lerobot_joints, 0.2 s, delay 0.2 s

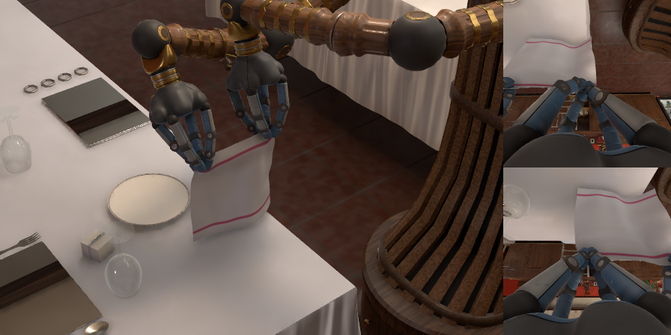R joints 20 55 -31 69 64 -105 -110, 838 -123 986, 0 58 -82, -71 57 41, 0, tips 0 -7 182, 10 2 184, -2 13 182, -10 4 180. L joints -3 93 -98 76 90 -103 122, 657 -122 997, 1 36 -93, -73 -64 -25, 0, tips 0 4 181, 13 -1 181, -2 -10 180, -15 -4 181. Torso joints 316. Camera 1600 1094 2076, -47 -64 -61, -80 60 -1
{"right_j1.pos": 19.6, "right_j2.pos": 55.4, "right_j3.pos": -31.1, "right_j4.pos": 68.8, "right_j5.pos": 63.7, "right_j6.pos": -104.6, "right_j7.pos": -109.6, "right_grip.pos": 0, "right_thumb_x.pos": 0.0, "right_thumb_y.pos": -6.9, "right_thumb_z.pos": 182.3, "right_index_x.pos": 9.7, "right_index_y.pos": 1.9, "right_index_z.pos": 183.6, "right_middle_x.pos": -1.5, "right_middle_y.pos": 13.0, "right_middle_z.pos": 181.9, "right_ring_x.pos": -10.4, "right_ring_y.pos": 3.7, "right_ring_z.pos": 179.9, "left_j1.pos": -3.3, "left_j2.pos": 92.9, "left_j3.pos": -97.7, "left_j4.pos": 75.6, "left_j5.pos": 89.6, "left_j6.pos": -103.4, "left_j7.pos": 121.5, "left_grip.pos": 0, "left_thumb_x.pos": 0.0, "left_thumb_y.pos": 4.4, "left_thumb_z.pos": 181.2, "left_index_x.pos": 13.0, "left_index_y.pos": -0.5, "left_index_z.pos": 181.3, "left_middle_x.pos": -2.0, "left_middle_y.pos": -9.5, "left_middle_z.pos": 180.3, "left_ring_x.pos": -15.0, "left_ring_y.pos": -4.1, "left_ring_z.pos": 180.7, "t1.pos": 315.7}

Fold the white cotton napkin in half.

{"right_j1.pos": 19.4, "right_j2.pos": 55.4, "right_j3.pos": -31.1, "right_j4.pos": 68.9, "right_j5.pos": 63.6, "right_j6.pos": -104.6, "right_j7.pos": -109.4, "right_grip.pos": 0, "right_thumb_x.pos": 0.0, "right_thumb_y.pos": 22.8, "right_thumb_z.pos": 163.8, "right_index_x.pos": -33.6, "right_index_y.pos": 0.5, "right_index_z.pos": 154.9, "right_middle_x.pos": 0.4, "right_middle_y.pos": -25.1, "right_middle_z.pos": 153.7, "right_ring_x.pos": 24.5, "right_ring_y.pos": 0.0, "right_ring_z.pos": 154.8, "left_j1.pos": -3.0, "left_j2.pos": 93.0, "left_j3.pos": -97.7, "left_j4.pos": 75.9, "left_j5.pos": 89.6, "left_j6.pos": -103.4, "left_j7.pos": 121.6, "left_grip.pos": 0, "left_thumb_x.pos": 0.0, "left_thumb_y.pos": -22.9, "left_thumb_z.pos": 163.8, "left_index_x.pos": -24.3, "left_index_y.pos": -0.1, "left_index_z.pos": 153.8, "left_middle_x.pos": 0.5, "left_middle_y.pos": 25.5, "left_middle_z.pos": 153.5, "left_ring_x.pos": 21.7, "left_ring_y.pos": 0.1, "left_ring_z.pos": 155.4, "t1.pos": 315.7}
